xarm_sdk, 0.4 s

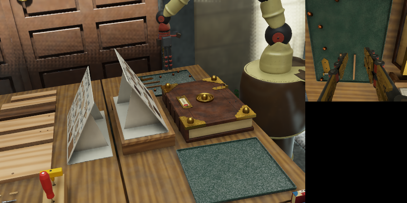R 467 -404 995, -1 1 -100, 14 99 1, 42. Base. Camera 1263 1250 1720, -34 -82 -46, -91 42 -7
arm.set_servo_cartesian([467.1, -403.8, 995.2, 179.4, -0.5, 171.8])
arm.set_gripper_position(271)
base.move(0.0, 0.0, 0.0)

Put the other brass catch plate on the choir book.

arm.set_servo_cartesian([519.0, -480.8, 979.1, 179.7, 0.1, 173.0])
base.move(-0.1, 0.0, 0.0)
